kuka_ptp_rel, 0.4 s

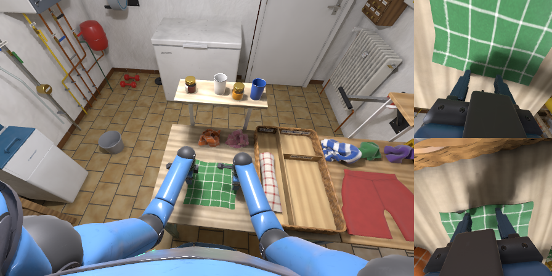R joints -16 9 78 0 -87 106, 472 -102 36, 0 0 -100, -100 0 0, 56. L joints -12 9 78 0 -87 -78, 480 133 35, 0 0 -100, -100 0 0, 56. Torso joints 802. Base. Head 6 54. Camera 103 7 918, 58 6 -81, 10 -99 0

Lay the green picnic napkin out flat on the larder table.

R: PTP_REL {A1 -0.04, A2 0.10, A3 -2.90, A4 0.00, A5 2.80, A6 0.04}
L: PTP_REL {A1 -0.49, A2 0.33, A3 -3.30, A4 0.00, A5 2.96, A6 0.50}
